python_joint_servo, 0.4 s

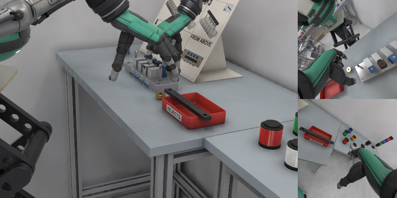R joints 86 73 -66 142 -115 80 -121, 410 -170 187, 0 0 -100, 99 17 0, 96, tips 15 -12 123, 21 106 124, 4 106 125, -13 107 122, -28 104 102. L joints 110 43 -113 78 132 -98 -126, 470 229 105, 0 -1 -100, 91 42 -1, 51, tips 15 -2 124, 15 -92 126, 6 -44 75, -10 -40 66, -21 -39 60. Torso joints 219. Camera 410 -1021 466, 1 93 -36, 100 -1 2
right.servo_j([1.497, 1.279, -1.151, 2.480, -2.002, 1.399, -2.115])
right.gripper.move(0.096)
right.move_thumb(0.015, -0.012, 0.123)
right.move_index(0.021, 0.106, 0.124)
right.move_middle(0.004, 0.106, 0.125)
right.move_ring(-0.013, 0.107, 0.122)
right.move_little(-0.028, 0.104, 0.102)
left.servo_j([1.924, 0.759, -1.979, 1.358, 2.310, -1.718, -2.193])
left.gripper.move(0.051)
left.move_thumb(0.015, -0.002, 0.124)
left.move_index(0.015, -0.092, 0.126)
left.move_middle(0.006, -0.044, 0.075)
left.move_ring(-0.010, -0.040, 0.066)
left.move_little(-0.021, -0.039, 0.060)
torso.move(0.219)

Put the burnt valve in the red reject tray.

right.servo_j([1.499, 1.280, -1.149, 2.481, -2.000, 1.400, -2.115])
left.servo_j([1.952, 0.905, -2.014, 1.410, 2.254, -1.764, -2.273])
left.move_ring(-0.010, -0.040, 0.065)
left.move_little(-0.021, -0.039, 0.059)
